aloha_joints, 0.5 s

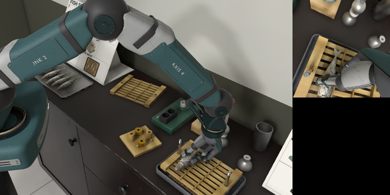R joints 7 52 85 43 -21, 580 -58 904, -58 -15 -80, 77 20 -60, 1, tips 48 26 124, 20 44 119, 5 40 64. Torso joints 708. Base. Camera 343 -625 1597, 12 79 -60, 99 -15 1
[0.114, 0.907, 1.479, 0.758, -0.368, 0.01, 0.048, 0.026, 0.124, 0.020, 0.044, 0.119, 0.005, 0.040, 0.064, 0.708, 0.000, 0.000, 0.000]

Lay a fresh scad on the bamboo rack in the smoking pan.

[0.112, 0.912, 1.478, 0.752, -0.357, 0.00, 0.043, 0.031, 0.125, 0.020, 0.041, 0.116, 0.005, 0.040, 0.064, 0.708, 0.000, 0.000, 0.000]
